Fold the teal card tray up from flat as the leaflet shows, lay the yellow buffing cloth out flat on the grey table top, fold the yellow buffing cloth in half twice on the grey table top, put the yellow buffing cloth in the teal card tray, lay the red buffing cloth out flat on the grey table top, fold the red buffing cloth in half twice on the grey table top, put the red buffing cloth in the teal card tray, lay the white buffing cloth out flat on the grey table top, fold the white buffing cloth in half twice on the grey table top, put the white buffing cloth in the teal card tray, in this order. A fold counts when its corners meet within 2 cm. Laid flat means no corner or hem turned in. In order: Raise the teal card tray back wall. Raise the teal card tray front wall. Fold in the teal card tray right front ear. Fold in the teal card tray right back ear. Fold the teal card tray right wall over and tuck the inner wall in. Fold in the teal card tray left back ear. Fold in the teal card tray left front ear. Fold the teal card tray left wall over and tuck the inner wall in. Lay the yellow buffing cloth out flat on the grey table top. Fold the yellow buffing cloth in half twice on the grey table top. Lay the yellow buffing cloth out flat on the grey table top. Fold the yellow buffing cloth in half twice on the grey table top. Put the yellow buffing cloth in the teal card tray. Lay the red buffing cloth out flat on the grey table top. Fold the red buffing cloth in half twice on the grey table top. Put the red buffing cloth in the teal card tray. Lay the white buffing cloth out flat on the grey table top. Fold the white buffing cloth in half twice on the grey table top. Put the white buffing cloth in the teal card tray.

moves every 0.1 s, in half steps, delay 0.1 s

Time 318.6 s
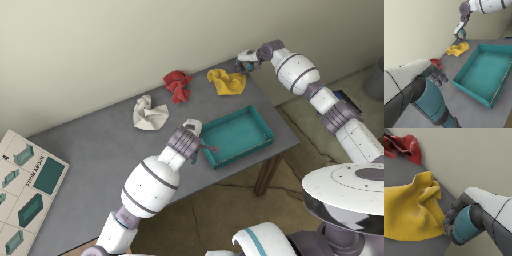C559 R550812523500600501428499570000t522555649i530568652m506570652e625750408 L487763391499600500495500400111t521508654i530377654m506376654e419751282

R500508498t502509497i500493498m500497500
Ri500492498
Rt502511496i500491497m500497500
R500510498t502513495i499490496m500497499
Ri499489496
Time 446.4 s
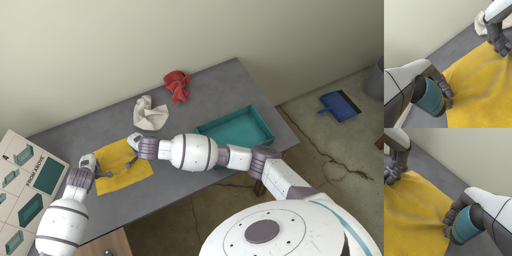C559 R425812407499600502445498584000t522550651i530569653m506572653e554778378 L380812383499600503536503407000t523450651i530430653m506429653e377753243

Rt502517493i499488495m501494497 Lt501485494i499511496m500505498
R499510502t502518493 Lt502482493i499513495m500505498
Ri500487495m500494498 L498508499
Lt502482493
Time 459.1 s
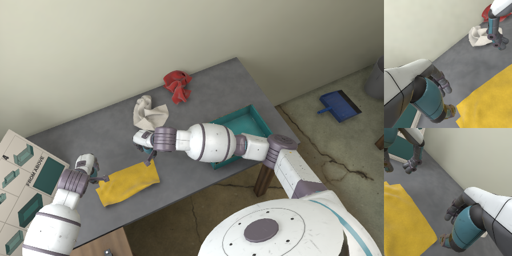C559 R436793400499600501424499565036t521530653i530587655m506586654e568771386 L385793375500600502529502404031t521467653i530416655m506416655e373744235

R498498504500498500500 L497498505i500496500
R501500498t500499500
hold
R500502500t500502500i500498500m500499500
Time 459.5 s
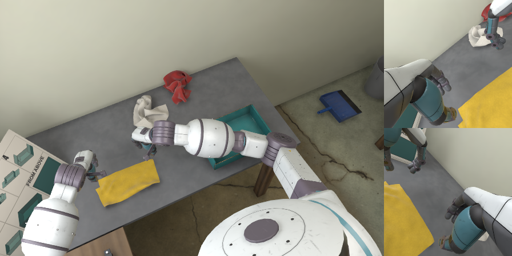C559 R436792403500600500422500563045t521525653i530590655m506591654e567769387 L384792377501600500528500404043t521474653i530410655m506410655e373744238

R500504491501500503500t500504500 L501504498500506500500
R503506481503500504500t501508499i500496499m500498500e513506498 L503508495499514497500
R507508470504500505500t500502500i500497500m500498500 L503514490500524496500
R508510464505500507500t500503500i500496500m500495500 L503514490501532494500i500501500m500501500
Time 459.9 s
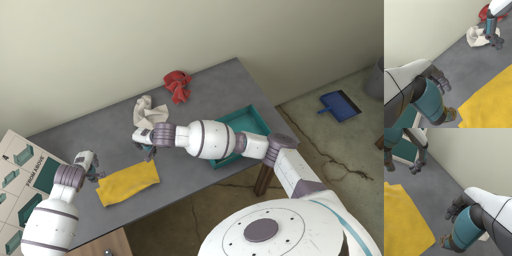C559 R436793401499600501422498563039t522529653i530588654m506590654e568770386 L384793376501600500523499403044t521474653i530410655m506410655e373744237

R510514460505500507500t499502500i500496500 L501516489500534491500
R510514460505500507500t500503500i500496500m500495500 L503516490500534491500t501499500
R510512460506500506500t500503500i500496500m500495500 L503518490500534491500
R510512457506500506500t500503500i500496500m500495500 L503516490500534491500
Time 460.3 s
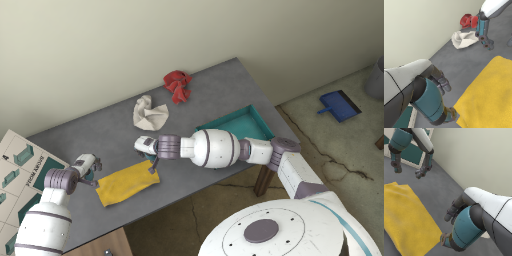C559 R437796393494600505422492563031t521533653i530583654m506584654e573775383 L385797374506600499499499400043t521474653i530411655m506411655e373743235

R507512458505500507500t500503500i500496500m500495500e517518486 L503514490500534491500i500501500
R507514458505500507500t500505500i500496500m500495500 L506516489500534491500
R509512459505500507500t500504500i500496500m500495500 L505518491500534491500t500499500m500501500
R509512459505500507500t500504500i500496500m500495500 L505518491499534493500e503508520
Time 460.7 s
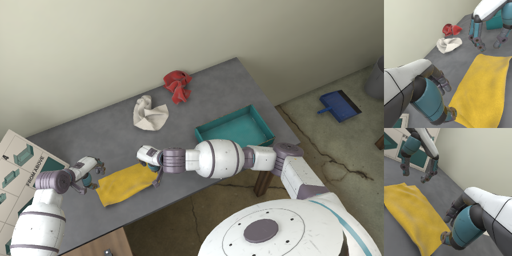C559 R439798383488599510423484562019t522538653i530577654m506577654e577780379 L386800371512599497471501404041t522473653i530411655m506411655e373746237

R507514463506500506500t500504500i500496500m500495500 L503516490499532493500
R506516469504500505500t500504500i500495500m500496500 L502516492499528493500
R503518481t500504500i500496500 L501518494498516495500
R501520494t499504500 L499518497
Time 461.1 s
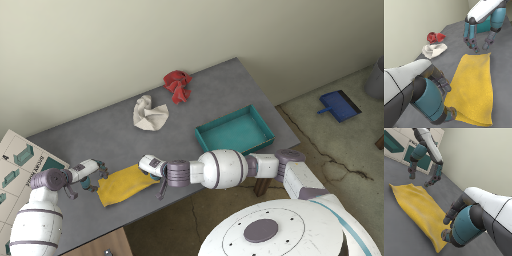C559 R440801376484598513424479562009t522542653i530572655m506571654e579784375 L387804370516599495451503413040t522472653i530412655m506411655e374748240

R500522500t500503499i500498499m500498499 L500518500
R500524500t499500500i500499500m500499500e509502496 L500518500
R500522500t500501500 L500518500
R500520500t500505499i500497499m500499500 L500516500
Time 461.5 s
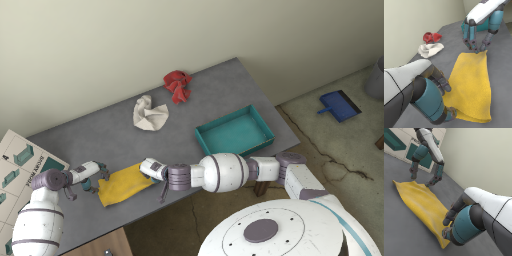C559 R440806376484598513424479561004t521545653i530570654m506570654e580785374 L387808369516598494451502413040t522472653i530412655m506411655e375749241

R500518500t500500501i500501500m500501500 L500514500
R499512502t500499500i500501500m500501500 L499508502
R499506502t500498501i500502501 L500504500
hold
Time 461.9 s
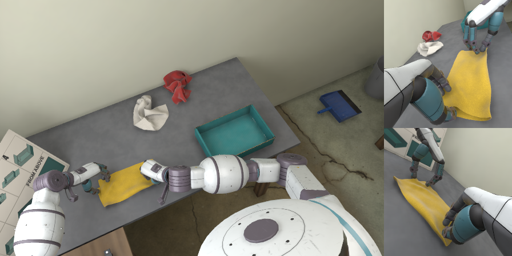C559 R440809376484598513424479562004t521546653i530570654m506570654e581786373 L387810370516598494451502413040t522472653i530412655m506411655e375750241

hold
hold
hold
R500504500 L500502500
R500506500 L500506500
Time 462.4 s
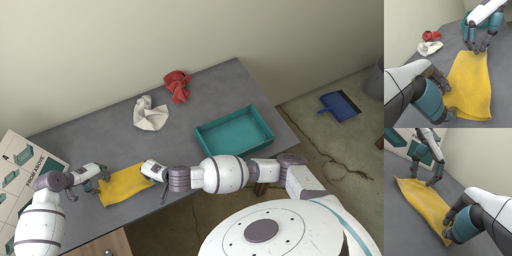C559 R440809376484598513424479562004t521546654i530570655m506570654e581786373 L387810369516598494451502413040t522472653i530412655m506411655e375750241

R499506502 L500508500
R499506502 L500508500
R499508502 L501508498
R498508499
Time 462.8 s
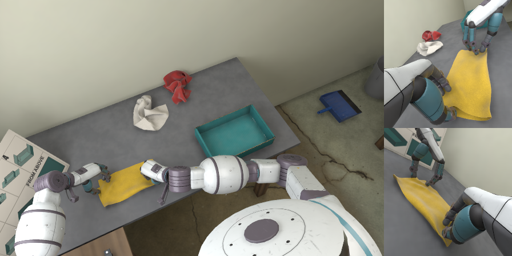C559 R440810376484598513424479562004t521546654i530570655m506570654e581786373 L387811369516599494451503413040t522472653i530412655m506412654e376750241

R497508501
Rt500499500 L500508500
hold
hold
L499508497500506500500
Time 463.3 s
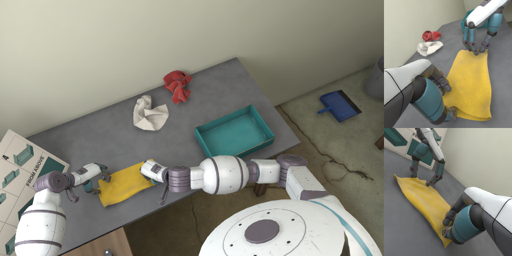C559 R440811376484598513424479561003t521547653i530570655m506570654e581786373 L387811369516599494451503413040t522472653i530412655m506412654e376750241

Rt500498500 L498508495501510498500t500494499i500504499m500501500
L498506495499510497500t500486497i500509498m500504499
L498506495498508499500t501478495i500514497m500507498
Rt501498501 L498506495498508499500t502478494i500513497m500508498
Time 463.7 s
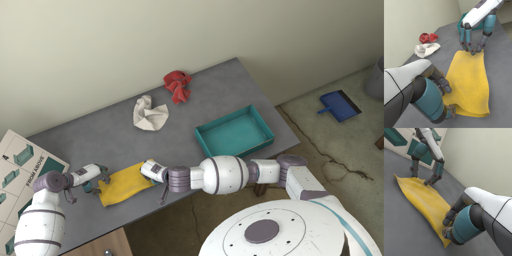C559 R440811376484598513424479562003t521546653i530570655m506570654e581786373 L387811369516598494446504416026t522463652i530418653m506414653e376751241

L498504495498510499500t502485496i500510498m500507499
L497504496500510500500t501492498i500507499m500506500
L497504496500510500500t500495499i499506499m500505500
R500508500t501497501 L498504495498510499500t500497499i499505499
